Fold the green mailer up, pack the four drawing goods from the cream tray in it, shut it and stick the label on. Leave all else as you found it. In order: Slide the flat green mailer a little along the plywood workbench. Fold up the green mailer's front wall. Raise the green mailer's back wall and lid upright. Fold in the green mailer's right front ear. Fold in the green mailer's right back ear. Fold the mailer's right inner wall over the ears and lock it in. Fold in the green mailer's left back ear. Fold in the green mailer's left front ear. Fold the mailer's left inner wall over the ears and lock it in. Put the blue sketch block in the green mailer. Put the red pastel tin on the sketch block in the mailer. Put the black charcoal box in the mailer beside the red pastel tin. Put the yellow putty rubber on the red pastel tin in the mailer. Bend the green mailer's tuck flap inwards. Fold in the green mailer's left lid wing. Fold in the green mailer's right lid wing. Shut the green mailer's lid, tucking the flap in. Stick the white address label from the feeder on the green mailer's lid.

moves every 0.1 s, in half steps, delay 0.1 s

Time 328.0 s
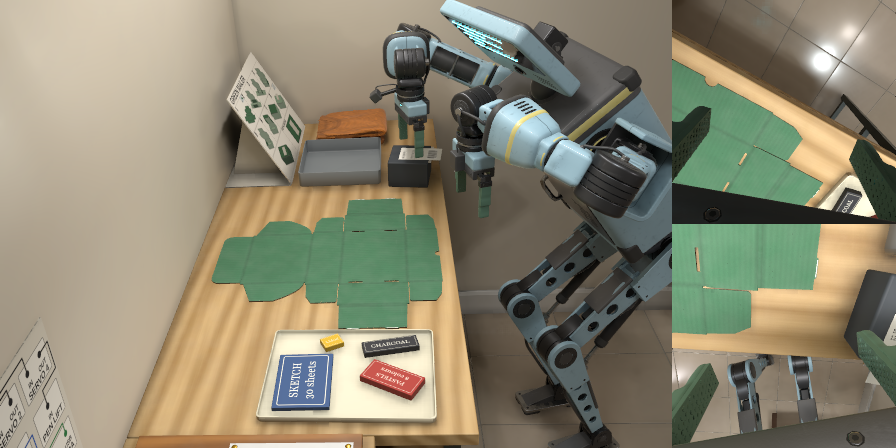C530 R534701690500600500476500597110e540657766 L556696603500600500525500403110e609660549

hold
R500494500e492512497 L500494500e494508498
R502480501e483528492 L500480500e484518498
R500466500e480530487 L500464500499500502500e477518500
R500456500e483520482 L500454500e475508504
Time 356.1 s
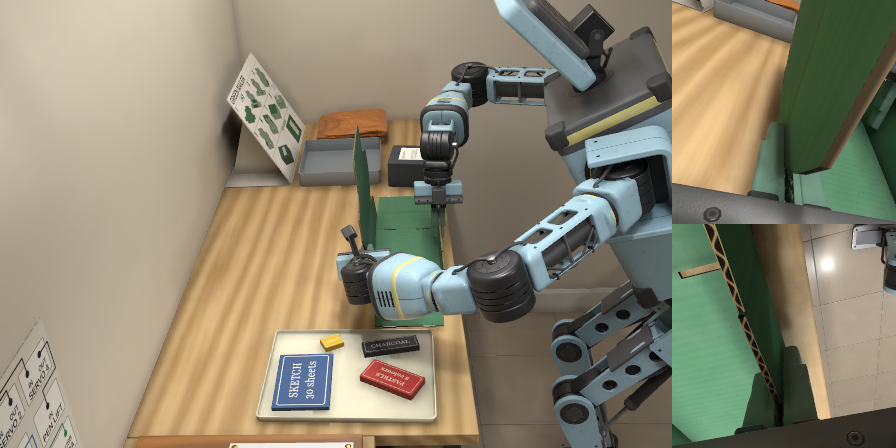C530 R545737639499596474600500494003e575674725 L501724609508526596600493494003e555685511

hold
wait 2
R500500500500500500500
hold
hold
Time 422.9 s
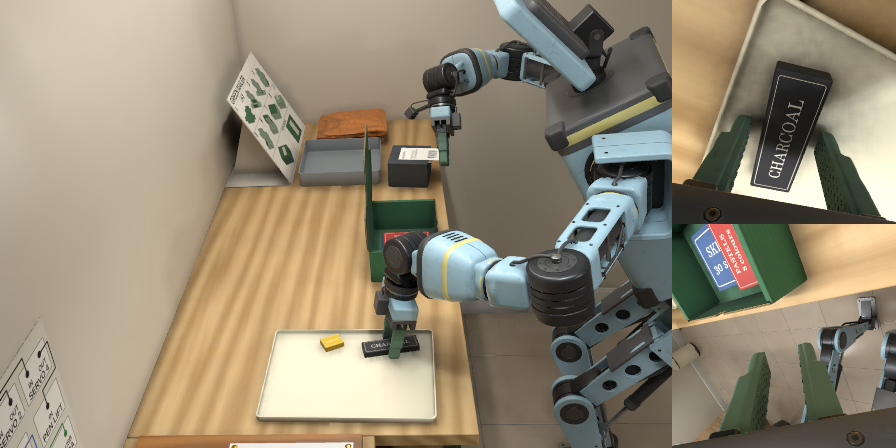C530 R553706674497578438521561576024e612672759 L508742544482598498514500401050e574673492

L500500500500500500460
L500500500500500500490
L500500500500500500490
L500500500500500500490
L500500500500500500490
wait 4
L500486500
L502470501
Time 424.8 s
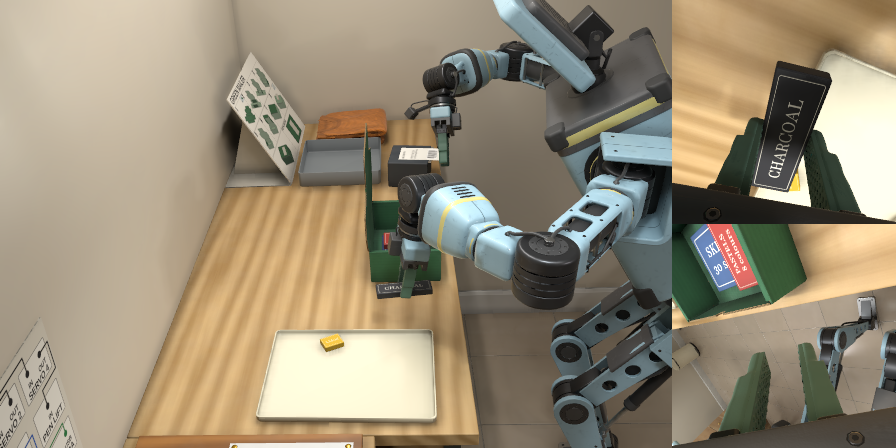C530 R553706674497578438521561576024e612672759 L517719564483598499505500400033e567667497

L519490612501510498500
L516494612501508498500e435488584
L511498613e438486593
L507500615500502500500
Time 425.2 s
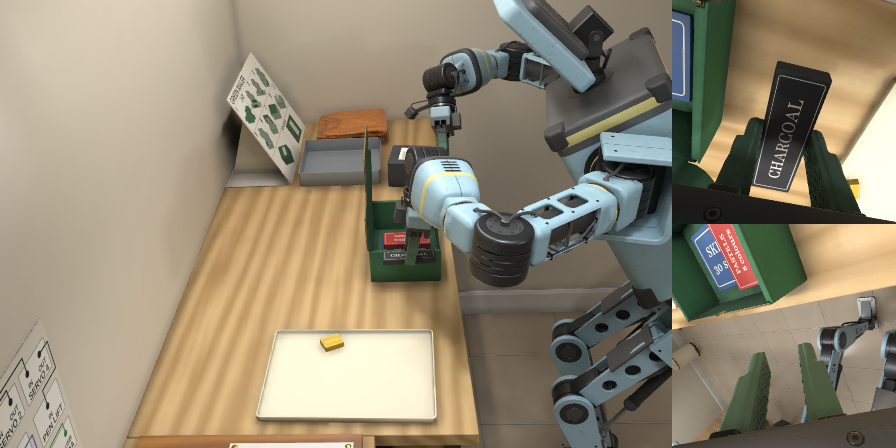C530 R552706674497578438521561576024e612672759 L522716588483599501497500400033e552666513

L505502614500502500500
L503502612
L503508602502502501500
L503520587
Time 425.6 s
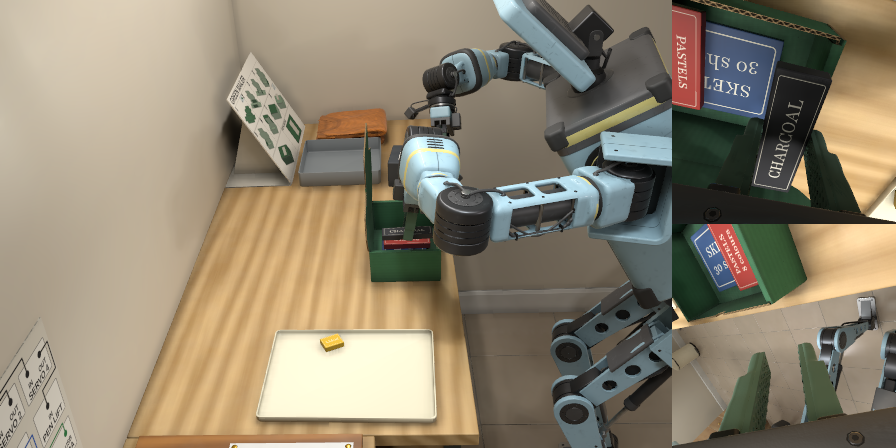C530 R552706674497578438521561576024e612672759 L523716613483599500496500400033e541665535

L502542551
L500564517
L500574500e500532500
L500572497
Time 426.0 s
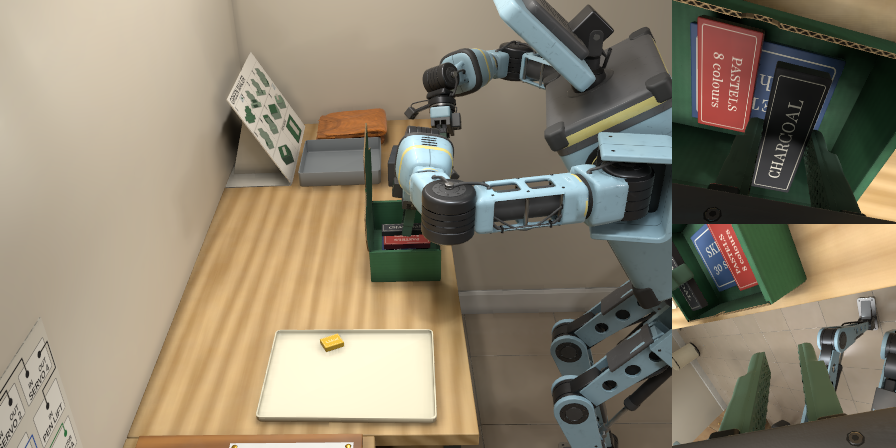C530 R553706674497578438521561576024e612672759 L523725625483599501495500400033e537669547

L500556500
L501540498
L500522500
L500514500
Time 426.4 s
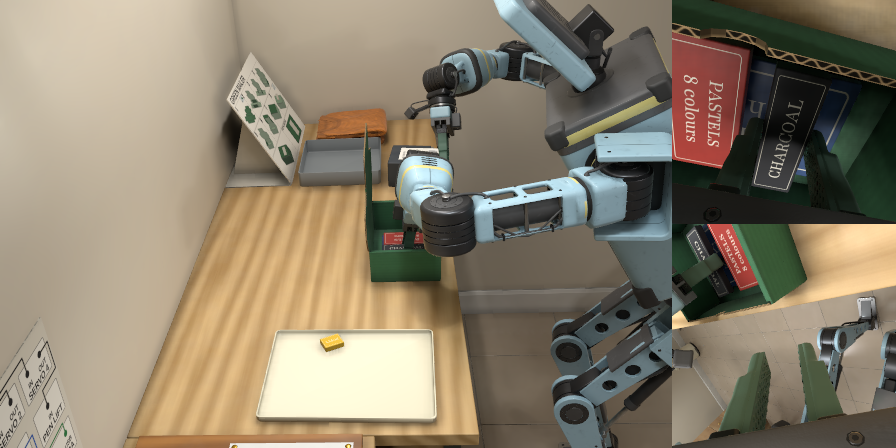C530 R552706674497578438521561576024e612672759 L523738625483598501495500400033e538675547

L500508500
hold
hold
hold
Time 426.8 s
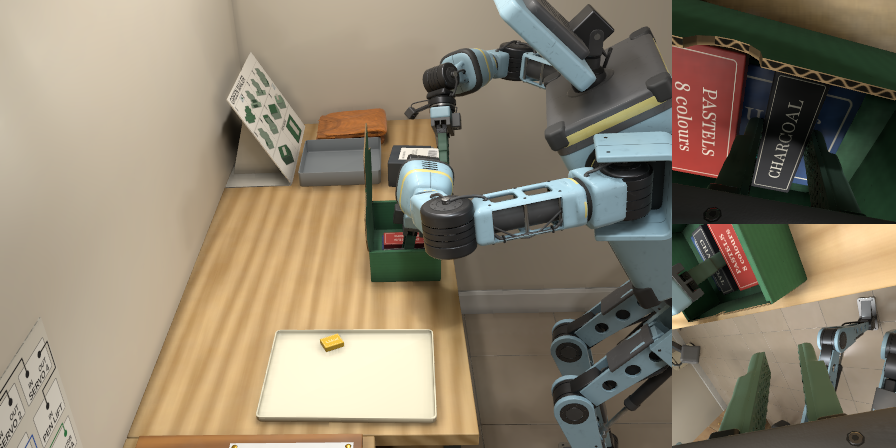C530 R553706674497578438521561576024e612672759 L523740625482598501495500400033e538676547

L501500498500500497513
hold
L500500500500500500500
hold
hold
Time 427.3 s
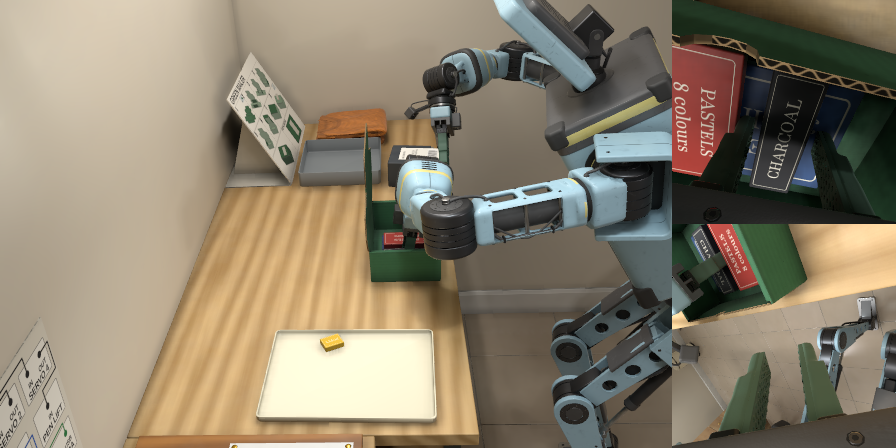C530 R552706674497578438521561576024e612672759 L523740625483599501495500400046e538676547

L500496500
L500488500
L502462501
L503434500
